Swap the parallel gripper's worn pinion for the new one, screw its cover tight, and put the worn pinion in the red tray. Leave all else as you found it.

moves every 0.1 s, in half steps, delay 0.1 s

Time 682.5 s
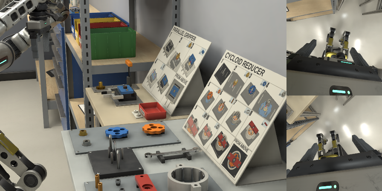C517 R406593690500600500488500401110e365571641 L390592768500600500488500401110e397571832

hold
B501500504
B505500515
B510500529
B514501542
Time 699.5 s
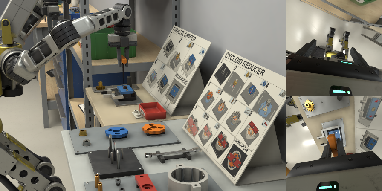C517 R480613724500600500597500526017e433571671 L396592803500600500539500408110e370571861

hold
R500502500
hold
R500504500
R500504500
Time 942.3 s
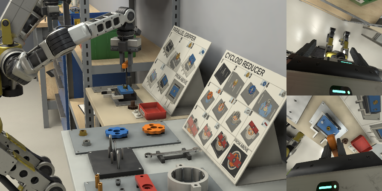C517 R485614707500600500596500471018e431576662 L396592803500600500539500408110e370571861

R499502498500496500500
hold
hold
R502500499
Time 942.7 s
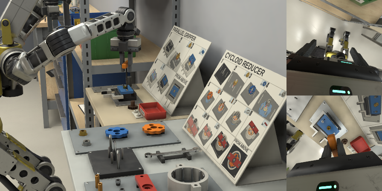C517 R485614707500600500597500475017e431576662 L396592803500600500539500408110e370571861

R502498499
R500494500
R500490500
R499486498
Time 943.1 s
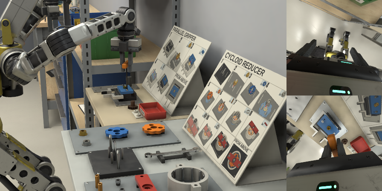C517 R485614707500600500597500475017e431576663 L396592803500600500539500408110e370571861

R498482501499498498500
R500480503499492498500
R499478508499484498500
R498478514502474499500
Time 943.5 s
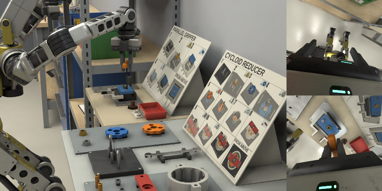C517 R485611708500600500598500482017e431575664 L396592802500600500539500408110e370571861

R497496520500468500500
R495502523500464500500
R491500529500462500500e504492512
R490500531500464500500
